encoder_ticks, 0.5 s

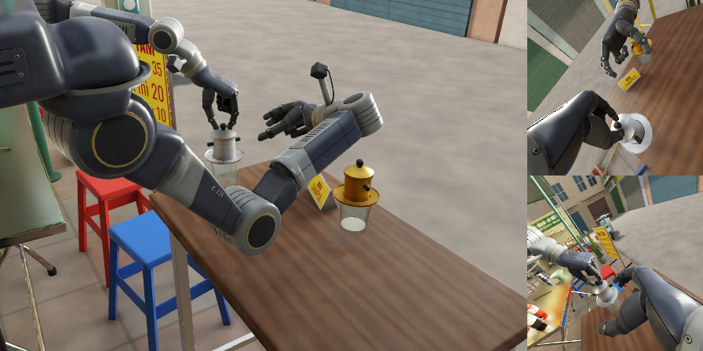R joints 2 47 -2 60 70 -96 -1, 539 -2 1021, -56 68 -47, 78 63 0, 80, tips 15 -1 124, 24 94 125, 6 94 125, -10 40 66, -21 39 59. L joints 51 95 -99 98 89 -42 8, 525 137 989, 1 -1 -100, -75 66 -2, 7, tips 15 -32 124, 15 -63 126, 7 -45 63, -10 -43 56, -22 -42 51. Torso joints 597. Base. Camera -131 -725 1437, 59 65 -48, 74 -67 0
2074,2585,2027,2733,2844,959,2033,80,15,-1,124,24,94,125,6,94,125,-10,40,66,-21,39,59,2623,3135,917,3163,3060,1568,2141,7,15,-32,124,15,-63,126,7,-45,63,-10,-43,56,-22,-42,51,597,0,0,2048

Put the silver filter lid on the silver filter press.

2074,2585,2027,2733,2844,959,2033,81,15,-2,124,23,95,125,6,94,125,-10,40,66,-21,39,59,2623,3135,920,3162,3062,1567,2140,18,15,-24,124,15,-70,126,7,-43,71,-10,-41,63,-22,-40,58,597,0,0,2048
